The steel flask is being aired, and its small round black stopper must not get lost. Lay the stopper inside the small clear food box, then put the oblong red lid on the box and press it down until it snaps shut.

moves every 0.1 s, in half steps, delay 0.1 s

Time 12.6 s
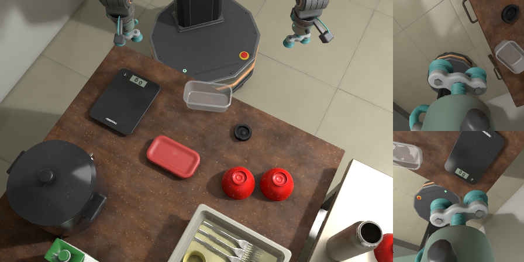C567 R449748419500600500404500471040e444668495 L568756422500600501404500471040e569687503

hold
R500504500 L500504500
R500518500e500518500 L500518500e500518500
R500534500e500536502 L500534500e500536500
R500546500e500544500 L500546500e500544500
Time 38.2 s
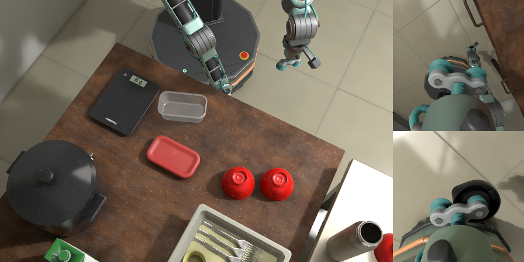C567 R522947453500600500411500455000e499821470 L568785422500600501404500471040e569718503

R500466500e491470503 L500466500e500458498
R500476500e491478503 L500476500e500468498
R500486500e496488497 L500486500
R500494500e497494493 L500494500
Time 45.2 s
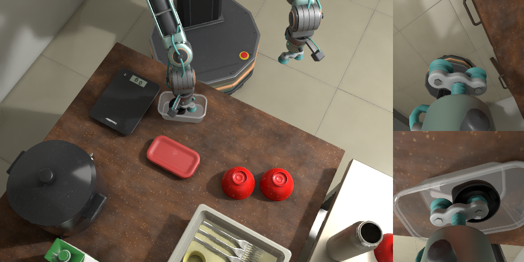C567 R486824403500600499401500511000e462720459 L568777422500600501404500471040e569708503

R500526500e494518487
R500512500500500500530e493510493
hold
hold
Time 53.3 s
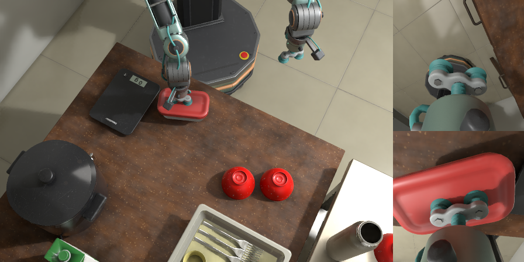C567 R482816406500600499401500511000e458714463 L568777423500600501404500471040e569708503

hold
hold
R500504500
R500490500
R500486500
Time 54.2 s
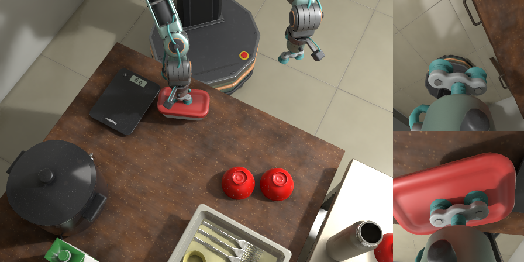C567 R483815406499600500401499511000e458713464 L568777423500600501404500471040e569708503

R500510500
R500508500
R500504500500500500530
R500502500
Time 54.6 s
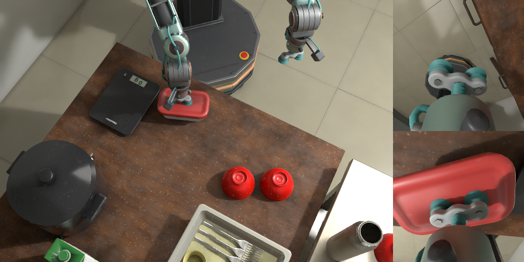C567 R483816406499600500401499511000e458714463 L568777422500600501404500471040e569708503

hold
hold
hold
hold
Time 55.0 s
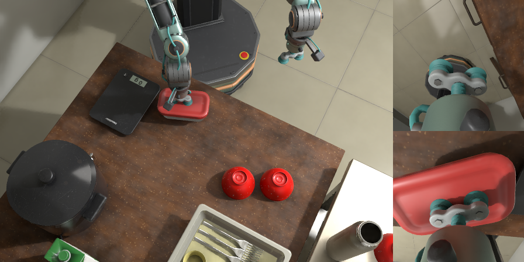C567 R482817406499600500401499511040e458714463 L568777422500600501404500471040e569708503

hold
R500496500
R500488500
R500464502
R499438504
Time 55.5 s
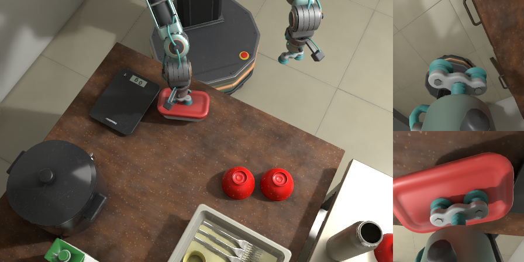C567 R482815406499600500401499511040e458714463 L568777422500600501404500471040e569708503

R501416514
R504406525
R505414531
R504430533
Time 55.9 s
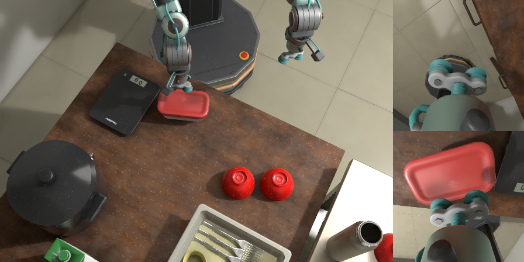C567 R483796410499600499401500511040e457704472 L568777422500600501404500471040e569708503

R502462521
R501488506
hold
hold
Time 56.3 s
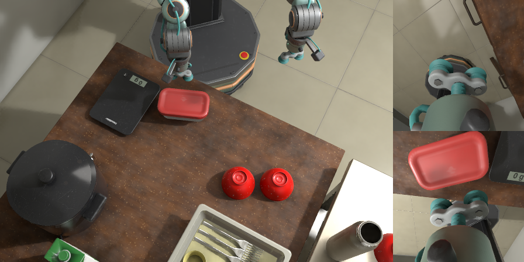C567 R483789413499600500401499511040e456699478 L568777422500600501404500471040e569708503

hold
hold
hold
hold
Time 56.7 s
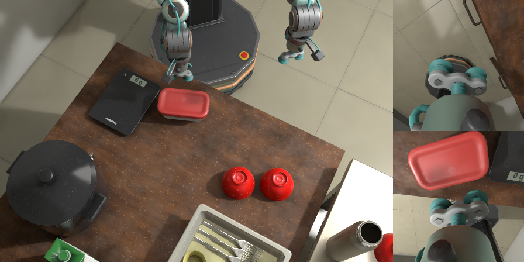C567 R483789413499600500401499511040e456699478 L568777422500600501404500471040e569708503

hold
hold
hold
hold
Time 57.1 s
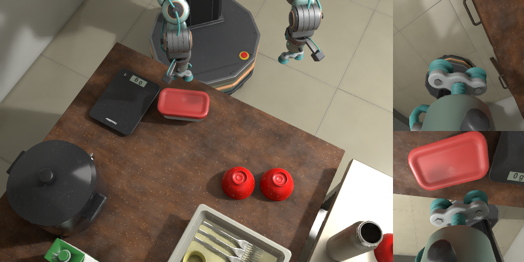C567 R483789413499600500401499511040e456699478 L568777422500600501404500471040e569708503

hold
hold
hold
hold
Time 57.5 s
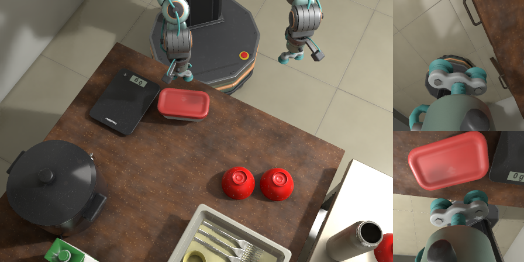C567 R483789413499600500401499511040e456699478 L568777422500600501404500471040e569708503

done
